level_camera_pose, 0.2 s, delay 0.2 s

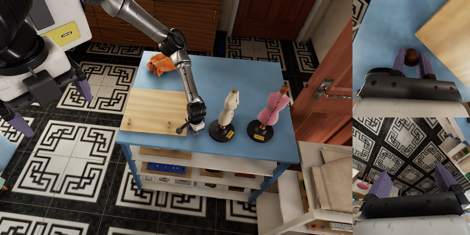R -197 300 231, 0 100 0, 73 0 68, 94. L 99 1002 626, 1 100 0, -48 0 88, 28. Base. Camera 1029, 1 82 58, 100 -1 0
R451575308500600500573500568094 L525751406501600500452500588028 B500500500

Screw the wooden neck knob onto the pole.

L525746406501600500452500588017
